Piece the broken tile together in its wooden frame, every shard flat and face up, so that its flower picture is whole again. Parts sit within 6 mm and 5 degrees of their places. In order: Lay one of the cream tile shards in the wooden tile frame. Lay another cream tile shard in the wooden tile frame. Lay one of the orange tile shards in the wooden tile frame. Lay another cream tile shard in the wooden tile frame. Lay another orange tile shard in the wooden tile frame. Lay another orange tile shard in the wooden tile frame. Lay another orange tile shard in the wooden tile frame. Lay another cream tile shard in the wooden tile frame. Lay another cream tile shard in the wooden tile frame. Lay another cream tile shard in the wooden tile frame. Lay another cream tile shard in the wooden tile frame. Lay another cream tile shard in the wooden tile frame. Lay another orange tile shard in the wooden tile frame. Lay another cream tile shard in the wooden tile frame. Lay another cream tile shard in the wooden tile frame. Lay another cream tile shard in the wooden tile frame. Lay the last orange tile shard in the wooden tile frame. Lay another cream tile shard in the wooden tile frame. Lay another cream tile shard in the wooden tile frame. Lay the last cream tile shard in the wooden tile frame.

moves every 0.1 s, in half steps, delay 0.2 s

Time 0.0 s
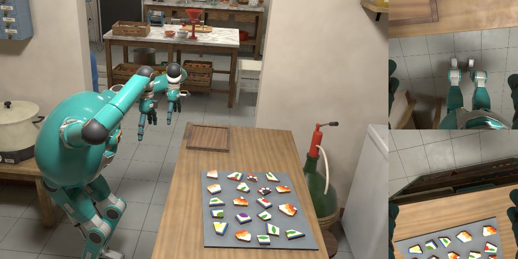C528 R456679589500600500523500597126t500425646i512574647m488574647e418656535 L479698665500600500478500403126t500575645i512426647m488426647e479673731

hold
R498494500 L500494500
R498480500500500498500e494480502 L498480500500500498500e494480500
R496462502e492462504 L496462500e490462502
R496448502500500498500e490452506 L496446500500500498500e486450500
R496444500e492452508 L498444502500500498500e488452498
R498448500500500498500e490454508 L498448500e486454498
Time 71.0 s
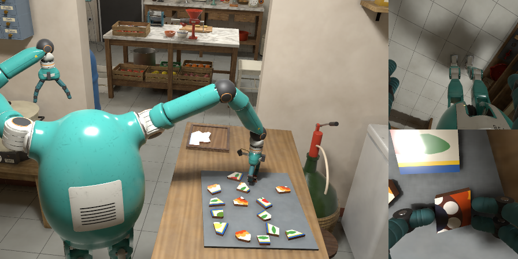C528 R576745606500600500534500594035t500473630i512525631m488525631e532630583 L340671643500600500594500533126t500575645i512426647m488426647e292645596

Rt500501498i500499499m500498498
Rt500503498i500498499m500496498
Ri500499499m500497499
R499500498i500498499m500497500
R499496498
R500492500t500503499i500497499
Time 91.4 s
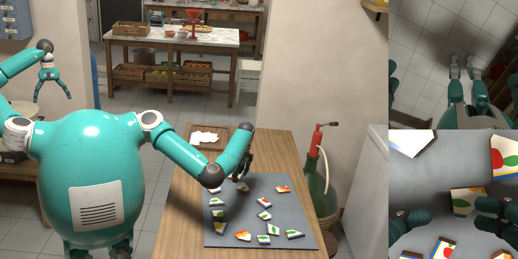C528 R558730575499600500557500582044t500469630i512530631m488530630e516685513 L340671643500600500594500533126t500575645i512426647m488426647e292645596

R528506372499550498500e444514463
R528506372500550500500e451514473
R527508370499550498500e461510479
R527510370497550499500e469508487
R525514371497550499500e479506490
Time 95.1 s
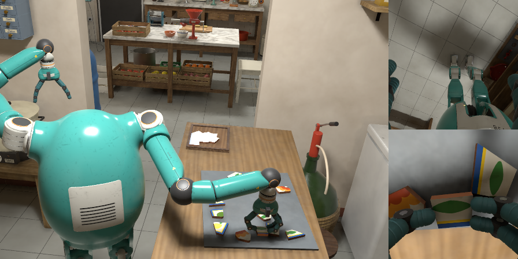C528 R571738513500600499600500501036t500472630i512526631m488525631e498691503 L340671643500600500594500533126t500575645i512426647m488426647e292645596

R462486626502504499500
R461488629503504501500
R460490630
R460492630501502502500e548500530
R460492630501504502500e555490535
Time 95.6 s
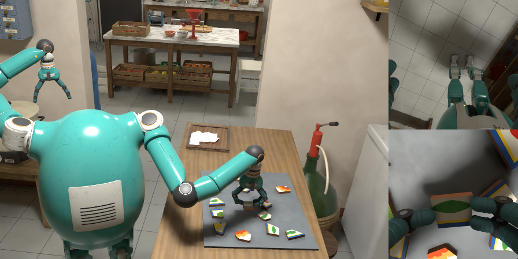C528 R560734549501600500600499498036t500473630i512526631m488525631e503699509 L340671643500600500594500533126t500575645i512426647m488426647e292645596

R459492632501504502500e566480543
R459494632e571484556
R459496632503504501500e573480566
R460498630e572488582
R460498630500504500500e572478591
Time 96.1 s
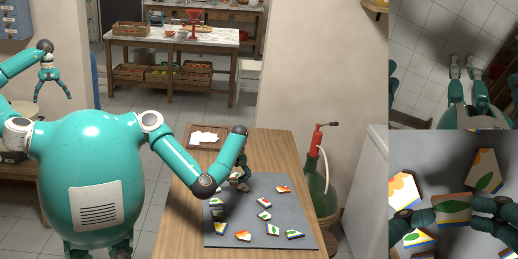C528 R548732586500600500600500496036t500473630i512526631m488525631e521694523 L340671643500600500594500533126t500575645i512426647m488426647e292645596

R460498630e569474602
R460500630501502502500e560474611
R460500630503504501500m500493497e551466615
R460502630e539470624
R458504631503502501500e524482629
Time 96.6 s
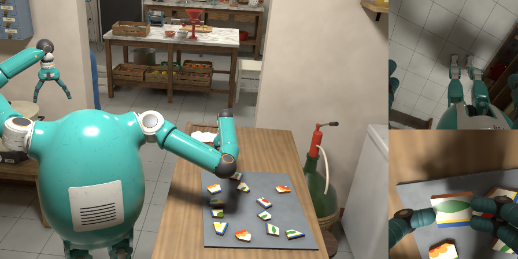C528 R537732621500600499600500493036t500473630i512526631m488525631e539687552 L340671643500600500594500533126t500575645i512426647m488426647e292645596

R458506631503504501500
R460508630
R460510625503502501500
R461514615502502499500
R471516595502502499500
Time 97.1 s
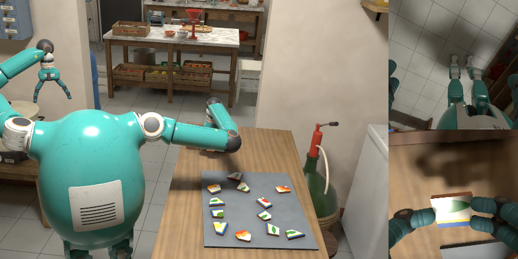C528 R526733657500600499599500490036t500473630i512526631m488525631e541681588 L340671643500600500594500533126t500575645i512426647m488426647e292645596

R480520572
R487526542
R492524520
R496516506
hold
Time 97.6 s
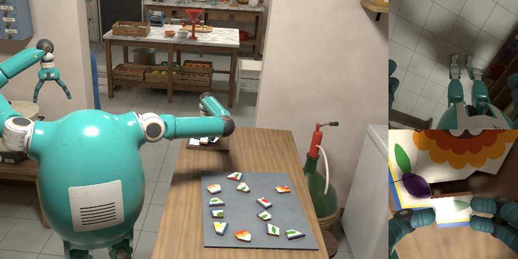C528 R520739677500600499599500489036t500473630i512526631m488525631e537680605 L340671643500600500594500533126t500575645i512426647m488426647e292645597

hold
hold
R500502500500502500500
R500506500
R501510502497502499500
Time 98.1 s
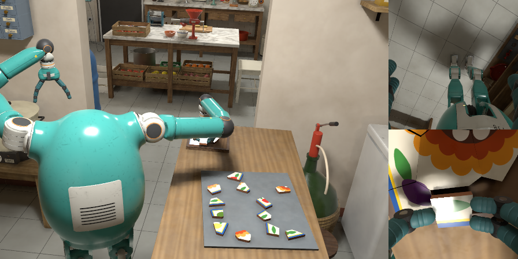C528 R519740677500600500599500489036t500473630i512526631m488525631e537681605 L340671643500600500594500533126t500575645i512426647m488426647e292645597

R502508504497502499500
R501506506
R498506505
R498508501
R497508499
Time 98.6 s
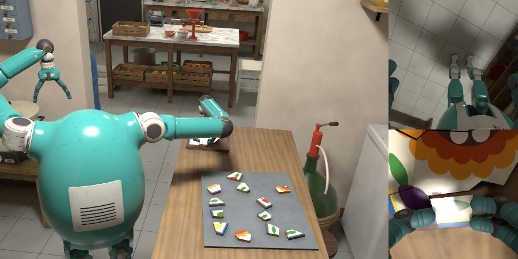C528 R519742678501600499599499487036t500473630i512526631m488525631e536682606 L340671643500600500594500533126t500575645i512426647m488426647e292645597

R496506500t500507497i500494498m500494498
R496502500t500503499i500498499m500498499
Rt500499500i500501500m500501500
Rt500498500i500502500m500502500
Rt500496500i500503500m500503500
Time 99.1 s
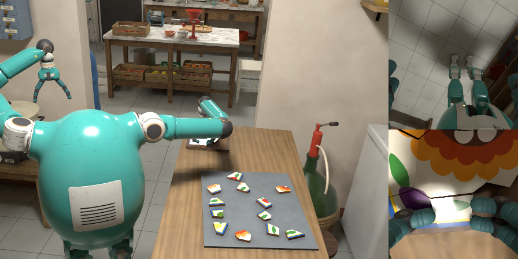C528 R519744678501600499599499487036t500473630i512526631m488525631e536682606 L340671643500600500594500533126t500575645i512426647m488426647e292645597

Ri500503500m500503500
hold
hold
Rt500498501
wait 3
R500494500
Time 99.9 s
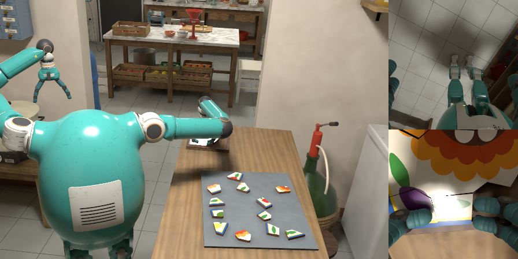C528 R519743678500600499599499487044t500468630i512529631m488529631e536682606 L340671643500600500594500533126t500575645i512426647m488426647e292645597

R500488500
R502478495t500501500
R506472486500498500500t500502499
R516472465500494500500
R526474440498490501500
R535478413498486501500
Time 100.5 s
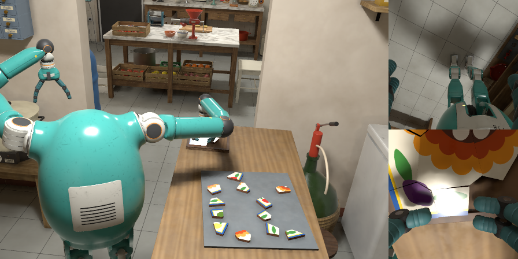C528 R520738676501600499599499488043t500469630i512529631m488529631e538679602 L340671643500600500594500533126t500575645i512426647m488426647e292645596

R544482395500482500500
R552484385500480500500
R556484378500480500500
R555486377500480500500
R557490376498480501500m500501500
